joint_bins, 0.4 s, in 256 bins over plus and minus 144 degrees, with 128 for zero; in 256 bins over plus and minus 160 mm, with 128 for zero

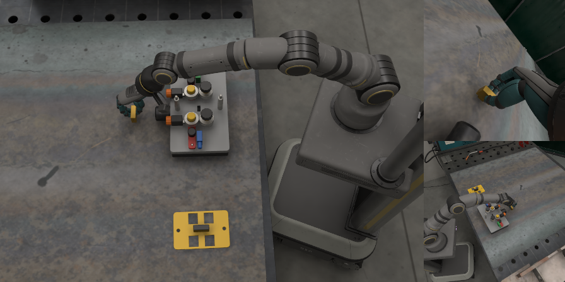R joints -28 50 -12 64 18 31 -12, 635 242 43, 0 0 -100, 92 39 0, 10, tips 13 27 105, 21 49 105, 6 49 106. Torso joints 506. Base. Camera 216 764 1215, 14 -40 -91, -93 -36 1

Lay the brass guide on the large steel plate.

128 128 128 128 128 128 128 52 128 121 129 129 133 129 128 133 129 128 128 128 128
